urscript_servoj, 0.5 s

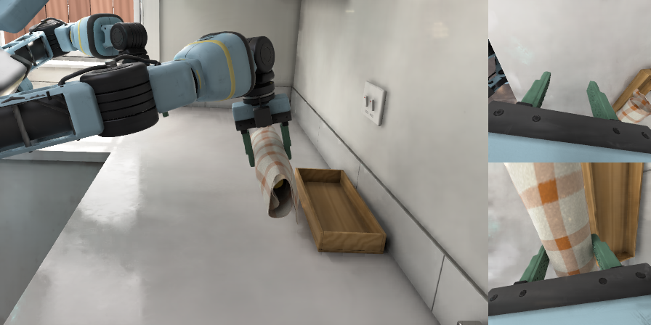R joints 132 2 -93 44 -90 89 -35, 689 -60 127, 24 -5 -97, 95 -21 25, 64. L joints -26 113 70 120 107 -72 122, 469 266 132, 25 -30 -92, 90 -28 34, 60. Torso joints 378. Base. Camera 399 -931 433, 25 91 -33, 97 -24 6
servoj([2.3079, 0.0342, -1.6281, 0.7718, -1.5775, 1.5558, -0.6174]) # right
rq_move(106) # right
servoj([-0.4516, 1.9676, 1.2266, 2.0920, 1.8719, -1.2498, 2.1263]) # left
rq_move(116) # left
set_torso([0.378])
set_base([0.000, 0.000, 0.0000])

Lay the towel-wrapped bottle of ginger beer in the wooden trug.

servoj([2.3109, 0.0328, -1.6273, 0.7692, -1.5756, 1.5629, -0.6242]) # right
rq_move(128) # right
servoj([-0.4512, 1.9664, 1.2266, 2.0936, 1.8715, -1.2501, 2.1269]) # left
set_base([0.000, 0.000, -0.0001])
